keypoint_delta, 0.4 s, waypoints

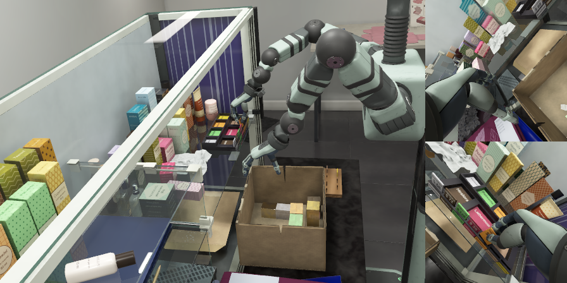R 29 740 1564, 0 99 -14, -99 1 11, 0, tips 13 33 104, 18 45 105, 3 43 105, -10 39 103. L 76 725 1147, -1 100 0, 97 1 -24, 81, tips 13 10 103, 18 -89 104, 3 -89 105, -11 -90 102. Base. Camera 1093, -5 46 88, 99 11 0

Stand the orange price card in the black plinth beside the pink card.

R514501500483501505483498505t500506498i499497499m500497498r500500500 L500500500 B500500500
